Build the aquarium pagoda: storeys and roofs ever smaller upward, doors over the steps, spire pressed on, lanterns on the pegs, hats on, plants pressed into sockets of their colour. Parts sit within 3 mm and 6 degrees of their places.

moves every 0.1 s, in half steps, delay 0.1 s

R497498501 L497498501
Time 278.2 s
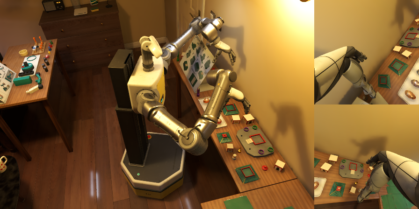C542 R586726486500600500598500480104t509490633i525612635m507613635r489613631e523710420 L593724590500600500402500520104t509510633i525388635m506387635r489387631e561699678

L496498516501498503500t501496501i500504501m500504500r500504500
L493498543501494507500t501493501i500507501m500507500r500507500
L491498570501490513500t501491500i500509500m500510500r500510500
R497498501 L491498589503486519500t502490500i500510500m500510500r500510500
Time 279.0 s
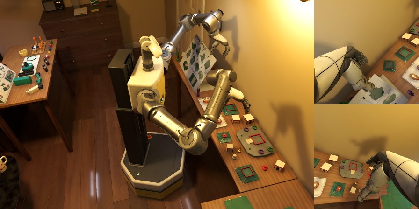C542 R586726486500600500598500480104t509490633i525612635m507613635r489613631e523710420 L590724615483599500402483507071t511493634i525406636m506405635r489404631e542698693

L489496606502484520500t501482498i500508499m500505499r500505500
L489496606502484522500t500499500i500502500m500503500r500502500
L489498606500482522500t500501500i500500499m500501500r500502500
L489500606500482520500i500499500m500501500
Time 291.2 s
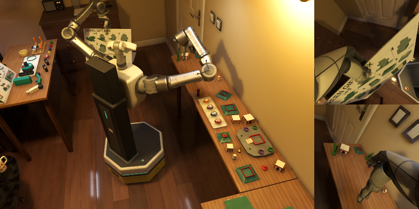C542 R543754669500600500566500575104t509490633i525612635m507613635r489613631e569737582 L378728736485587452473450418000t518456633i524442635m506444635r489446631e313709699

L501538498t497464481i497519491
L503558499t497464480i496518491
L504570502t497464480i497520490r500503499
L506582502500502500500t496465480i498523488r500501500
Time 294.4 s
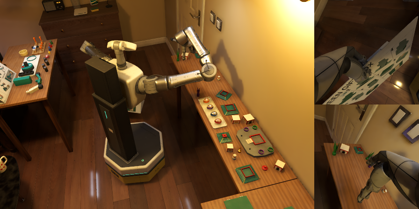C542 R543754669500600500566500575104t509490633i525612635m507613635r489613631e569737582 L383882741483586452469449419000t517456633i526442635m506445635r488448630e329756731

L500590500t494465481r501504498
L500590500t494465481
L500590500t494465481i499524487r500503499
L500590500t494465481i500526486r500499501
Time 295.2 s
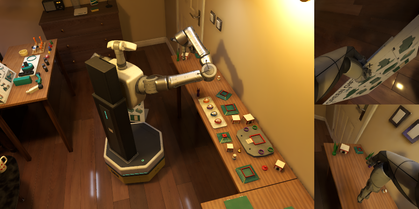C542 R543754669500600500566500575104t509490633i525612635m507613635r489613631e569737582 L384919741483586452469449419000t517457633i525443634m507444635r489446632e341788731

L499532502t494464481r500505498
L500514500t494465481i498523488r500502499
Lt494466482i501526486m500510495r500502499
Lt494466482i500525487
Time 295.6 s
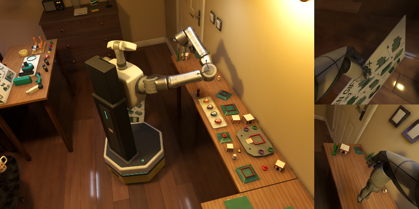C542 R543754669500600500566500575104t509490633i525612635m507613635r489613631e569737582 L383927741483586453469450419000t518456633i520442635m506445634r489450629e344795729

Lt494465482i497519491m499511494r500504498
Lt494464481i497515493r500508496
Lt494464481i497516492m498512493
L500496500t494464481r501506497
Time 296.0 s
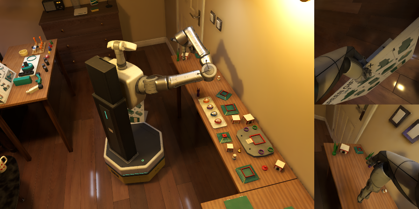C542 R543754669500600500566500575104t509490633i525612635m507613635r489613631e569737582 L383927742483587453469450419000t517458633i527443635m508445635r488448630e344795729

Lt494463481i495514493r501505498
Lt494464481i497517492m496512493
Lt494464481i497519491
Lt494464481i495517492
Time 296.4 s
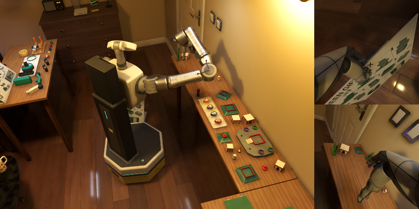C542 R543754669500600500566500575104t509490633i525612635m507613635r489613631e569737582 L383927742483587453469450419000t517458634i528443635m507446634r489449630e344795729

Lt495463480i494512494m500508495r500506497
L500498500t494464481i497519490m501508496
L499502502t494465481i499525487
L501506503t494465482i496523489m500509496r500501499
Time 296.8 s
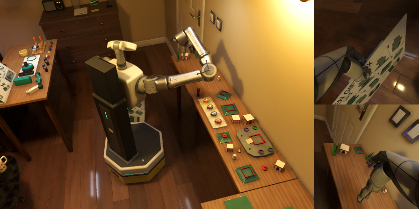C542 R543754669500600500566500575104t509490633i525612635m507613635r489613631e569737582 L383927742483587453469450419000t517457633i526441635m506445634r489450629e344795729

L502506505t494464481i495516493m499510495r500505497
L502506505t494464481r500507496
L500508504t494464481i496518492
L501508503t494465481i496520490m501508495r500503498
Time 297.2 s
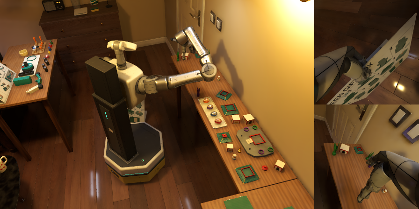C542 R543754669500600500566500575104t509490633i525612635m507613635r489613631e569737582 L384929743483587453469450419000t517457633i525441635m505446635r489450629e345797728

L503506503t494464481i495519491
L502504505t494464481i495515493
L501506503t494465481i497520490m499510494r500505497
L501508503t494465481i497522489
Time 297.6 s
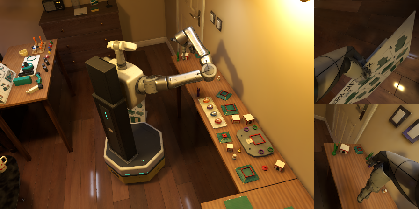C542 R543754669500600500566500575104t509490633i525612635m507613635r489613631e569737582 L384931744483587453469450419000t517457633i525442635m507445635r489449629e346800727

L503506503t494465482i496519491
L502506505t494465482i496520491m499510495r500504498
L500506504t494465481
L501506503t494465481i496518491
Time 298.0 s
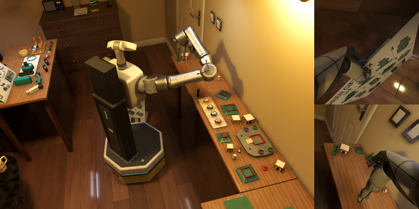C542 R543754669500600500566500575104t509490633i525612635m507613635r489613631e569737582 L384934745483587453469450419000t517457633i527443635m507445634r489448629e347802727

L501508503t495464481i494514493
L503508503t494464482i496518491
L502506505t494465482i499523488
L503506503t494465482i495519491
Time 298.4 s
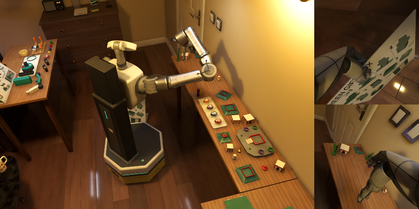C542 R543754669500600500566500575104t509490633i525612635m507613635r489613631e569737582 L385936746483587453469450419000t517457633i528443635m508445635r489448629e349805725

L501506503t495464481i494513494
L500504500t495464481i494514494
L501496498t495464481i493513494
L498496499t495464481i494515493
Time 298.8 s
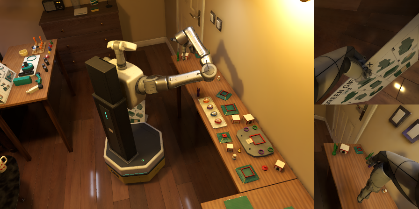C542 R543754669500600500566500575104t509490633i525612635m507613635r489613631e569737582 L385937746483586453469450419000t517457634i527443635m508445635r489448629e350806725

Lt495465481i495518491r500506497
Lt494465481i497520490
Lt494465482
Lt494465482
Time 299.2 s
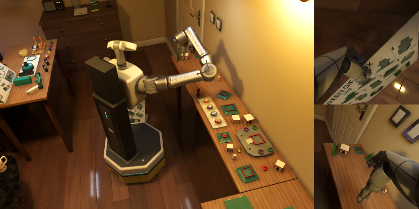C542 R543754669500600500566500575104t509490633i525612635m507613635r489613631e569737582 L385937746483587453469450419000t517457633i523443635m508445635r488447629e349806725

Lt497475489i499515493m498508496r501504498
Lt498492497i501505498m499502499r500501499
Lt500501500i501499500m501500500r500499500
Lm501499500
Li500499500m501499500r500499500
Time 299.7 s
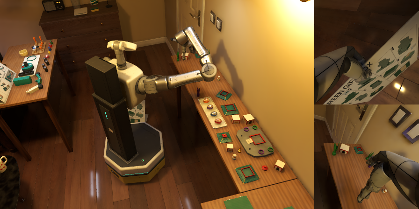C542 R543754669500600500566500575104t509490633i525612635m507613635r489613631e569737582 L385937746483587453469450419000t517458634i523442635m507444635r488447629e349806725

Lt500500499i500499500m500499500r500499500
Lt500502500i500497500m500497500r500496500
Lt499507500i500492500m500490500r500490501
Lt498510500i501489500m500488500r500489501
Lt498511500i501488500m499488500r500488501
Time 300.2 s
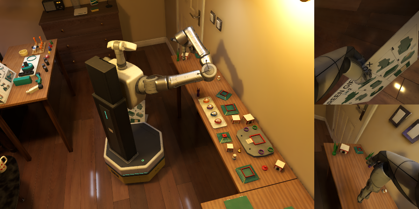C542 R543754669500600500566500575104t509490633i525612635m507613635r489613631e569737582 L385937746483587453469450419012t516464634i523435635m508436635r488439630e349806725

Lt498511500i501489500m499489500r500488501
Lt499508500i501492500m499491500r500488501
hold
Lr500496500
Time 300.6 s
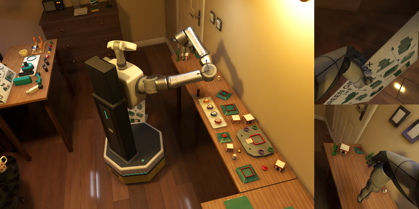C542 R543754669500600500566500575104t509490633i525612635m507613635r489613631e569737582 L385937746483587453469450419037t514476634i525422635m507423635r488424631e349806725

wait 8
L500496500
L503484508
L506468516
L508454523
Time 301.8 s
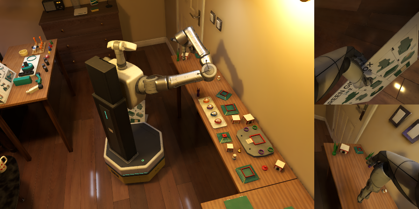C542 R543754669500600500566500575104t509490633i525612635m507613635r489613631e569737582 L385936747483587453469450419040t514477634i525421635m507421635r488421631e349805725

L511442526
L518424529502500501500
L526412522504502502500
L536406506504502500500
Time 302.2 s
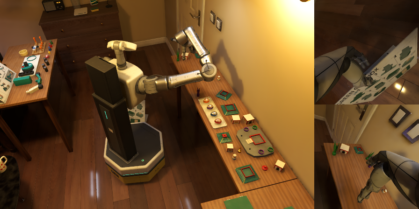C542 R543754669500600500566500575104t509490633i525612635m507613635r489613631e569737582 L387924753483587454469451419040t514477634i525421635m507421635r488421631e347795730

L542402492505504498500
L546402484508504497500
L546402482508504497500
L547402481508504497500
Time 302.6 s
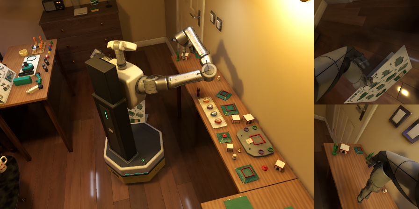C542 R543754669500600500566500575104t509490633i525612635m507613635r489613631e569737582 L396903753483590460467456416040t514477634i525421635m507421635r488421631e344779736

L547400481506506496500
L547402481506506496500
L545402480508504497500
L546402482508504497500
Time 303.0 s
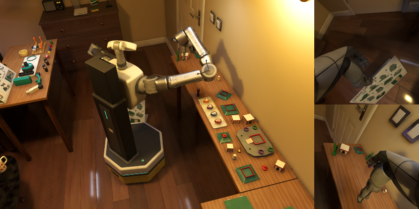C542 R543754669500600500566500575104t509490633i525612635m507613635r489613631e569737582 L406883750485593466462463415040t514477634i525421635m507421635r488421631e341766737

L546402482506506496500
L547404481506506496500
L547404481508504497500
L546404482508504497500
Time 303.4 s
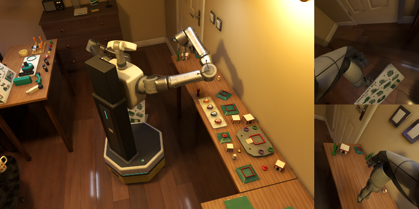C542 R543754669500600500566500575104t509490633i525612635m507613635r489613631e569737582 L416862747487595473458470414040t514477634i525421635m507421635r488421631e340756737

L546402482508504497500
L546402482506506496500
L546404482506506496500
L546402482508504497500
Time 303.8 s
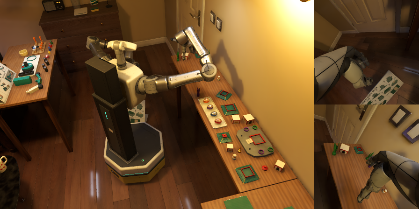C542 R543754669500600500566500575104t509490633i525612635m507613635r489613631e569737582 L425844744488597479456476414040t514477634i525421635m507421635r488421631e341749738

L546402482509504495500
L544404482509506495500e525468508
L544404482508506497500e530468510
L546404482506504496500
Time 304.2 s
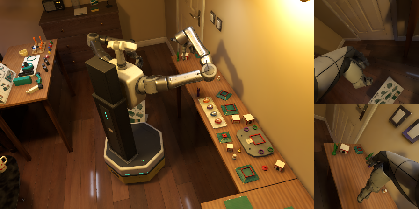C542 R543754669500600500566500575104t509490633i525612635m507613635r489613631e569737582 L436820740492599487451484414040t514477634i525421635m507421635r488421631e344742739

L546404482507504494500
L546404484509504495500
L544404482509504495500
L542410483507504494500
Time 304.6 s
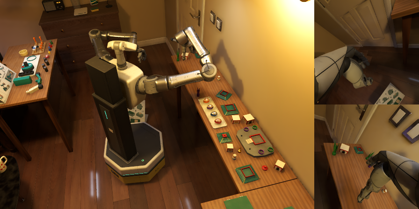C542 R543754669500600500566500575104t509490633i525612635m507613635r489613631e569737582 L446800737495600493448491415040t514477634i525421635m507421635r488421631e351736741

L538418486506504496500
L533430488506504496500
L527440487505504498500
L519454491505502498500
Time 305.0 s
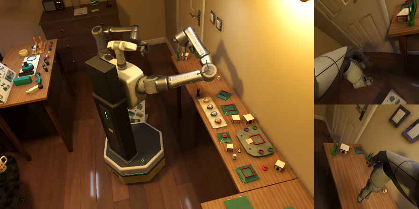C542 R543754669500600500566500575104t509490633i525612635m507613635r489613631e569737582 L455782734498600498446497416040t514477634i525421635m507421635r488421631e359731743

L514468493
L508484497501502498500
hold
L498498499
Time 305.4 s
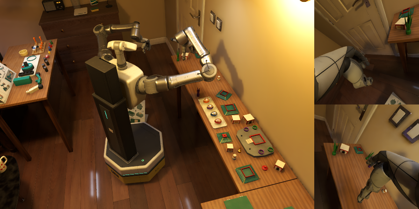C542 R543754669500600500566500575104t509490633i525612635m507613635r489613631e569737582 L458775733499600500444500417040t514477634i525421635m507421635r488421631e363729744

hold
L499496497e503494499
R499490497e499492502 L499490497e503486499
R499474497e499478502 L498476499e504476502
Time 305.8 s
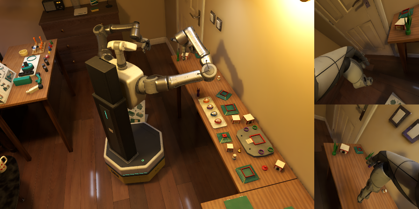C542 R543754669500600500566500575104t509490633i525612635m507613635r489613631e569737582 L458775733500600500444500417040t514477634i525421635m507421635r488421631e362728744

R499460497e501464503 L498462499e504464502
R498450499e499454502 L499450497e504454502
R498442499e498450504 L499442497e504452500
R499444497e498454504 L498444499e504456500
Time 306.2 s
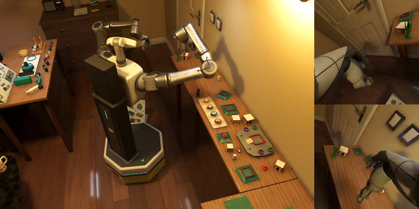C542 R543746669500600500566500575104t509490633i525612635m507613635r489613631e569729582 L458767733500600500444500417040t514477634i525421635m507421635r488421631e362720743

R499454497e501460503 L498454499e504460502
R498456499e501460503 L499456497e504458502
R500454500e499456502 L501454498e504456502
R499456497e500458500 L499456497e504458502
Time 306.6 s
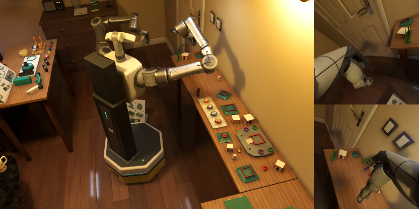C542 R543735669500600500566500575104t509490633i525612635m507613635r489613631e568719582 L458757733500600500444500417040t514477634i525421635m507421635r488421631e362710743

R499460497e500462500 L499460497e504460502
R499468497e502468501 L498468499e504464502
R499482497e502480501 L498480499e502478501
hold
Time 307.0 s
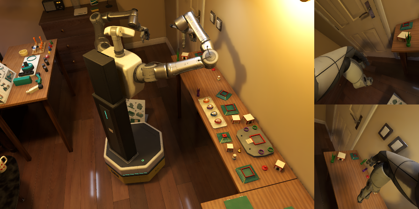C542 R543727669500600500566500575104t509490633i525612635m507613635r489613631e569710582 L458748733500600500444500417040t514477634i525421635m507421635r488421631e362701743

hold
hold
hold
L499498497
